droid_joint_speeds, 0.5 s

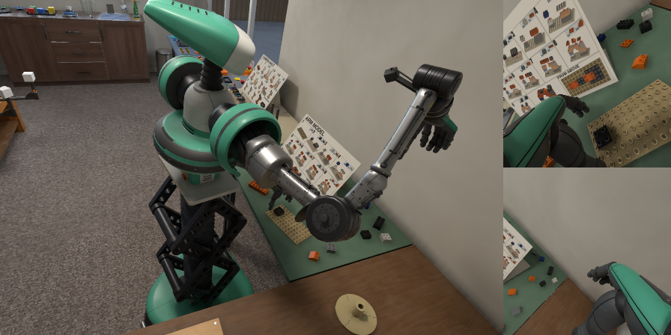R joints 11 82 47 104 87 -110 8, 331 -485 527, 0 0 -100, 100 0 0, 96, tips 15 -12 123, 21 106 124, 4 106 125, -13 107 122, -28 104 102. L joints 17 0 -75 103 -22 -98 76, 277 -135 53, 0 -3 -100, -100 -8 0, 84, tips 15 2 124, 24 -96 125, 6 -96 126, -10 -41 66, -21 -39 60. Torso joints 342. Base. Camera -372 -743 884, 49 63 -60, 83 -54 11

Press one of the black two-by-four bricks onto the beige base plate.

[0.00, 0.00, 0.00, 0.00, 0.00, 0.00, 0.00, 0.00, 0.000, 0.000, 0.000, 0.000, 0.000, 0.000, 0.000, 0.000, 0.000, 0.000, 0.000, 0.000, 0.000, 0.000, 0.000, 0.00, 0.53, 0.22, 0.52, 0.22, 0.06, -0.22, 0.12, 0.000, 0.000, 0.000, 0.000, 0.000, 0.000, 0.000, 0.000, 0.000, 0.000, 0.000, 0.000, 0.000, 0.000, 0.000, -0.001, 0.000, 0.000, 0.000]
